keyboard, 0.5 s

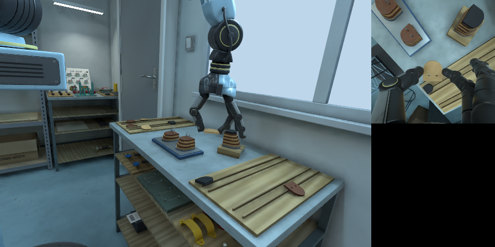R 99 169 625, -2 99 10, 100 2 -5, 44, tips 0 -35 176, 30 95 176, 0 32 178, -30 98 176. Base. Camera 307, 2 25 97, 100 -7 0

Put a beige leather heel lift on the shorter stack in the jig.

> a30 r3 w17 i1 q21 l1 x14
